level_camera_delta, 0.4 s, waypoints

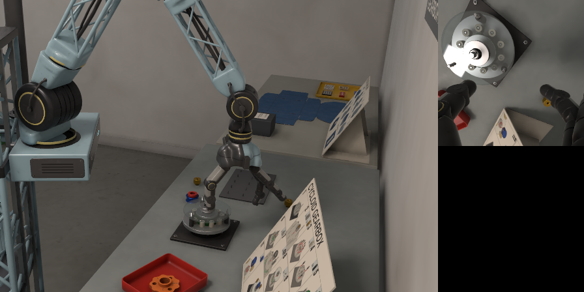R 78 671 1280, 0 100 0, 95 0 30, 105, tips 0 -70 176, 30 121 160, 0 59 178, -30 124 157. Camera 792, 2 37 93, 100 -5 0

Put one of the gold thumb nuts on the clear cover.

R549518480500495499471t500513500i500504496m500481500r500500500
